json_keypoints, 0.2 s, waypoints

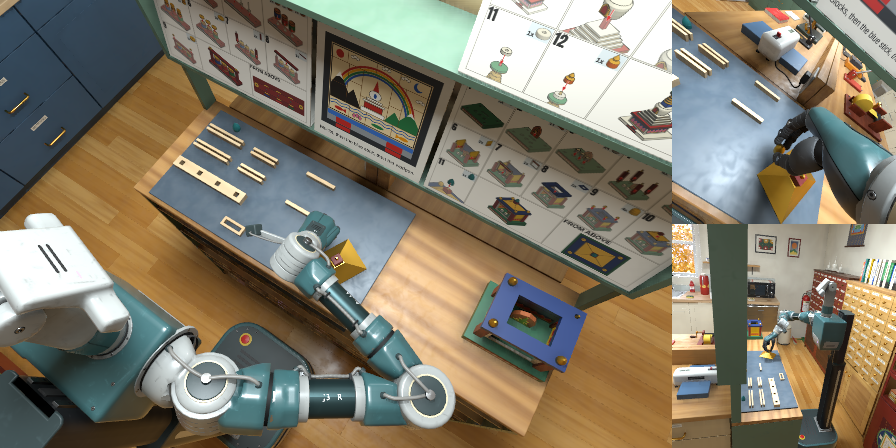R 421 -83 100, -1 11 -99, 99 15 0, 10, tips 16 34 125, 25 59 126, 6 59 125, -10 42 58, -22 41 52. Base. Camera 183 -367 1027, 30 26 -92, 57 -82 -5
{"arm": {"points": [422.6, -96.7, 219.1, 406.2, -85.6, 99.8, 435.9, -81.1, 99.9], "thumb": [15.6, 34.2, 125.0], "index": [24.5, 59.2, 125.6], "middle": [6.2, 59.5, 125.0], "ring": [-10.3, 41.7, 57.8], "little": [-21.9, 41.1, 52.5]}, "base": [0.0, 0.0, 0.000]}

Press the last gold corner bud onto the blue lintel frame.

{"arm": {"points": [459.2, -215.3, 245.6, 451.0, -201.3, 126.3, 470.8, -203.7, 126.4], "thumb": [16.6, 44.2, 122.0], "index": [23.3, 54.0, 124.3], "middle": [6.1, 56.0, 123.5], "ring": [-10.5, 41.9, 57.7], "little": [-21.1, 40.3, 53.8]}, "base": [0.0, 0.1, 0.000]}
